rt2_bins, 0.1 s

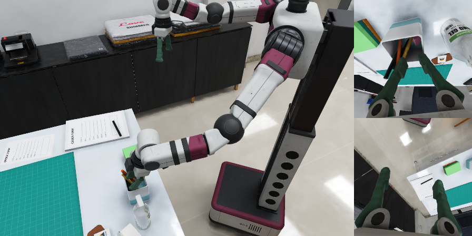R 526 57 364, -1 0 -100, 0 100 0, 100. L 462 548 119, 33 11 -94, -65 74 -15, 28. Camera 144 967 843, 25 -71 -65, -94 -33 0

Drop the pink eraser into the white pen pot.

0 128 128 128 128 128 128 0 128 128 128 128 128 128 181
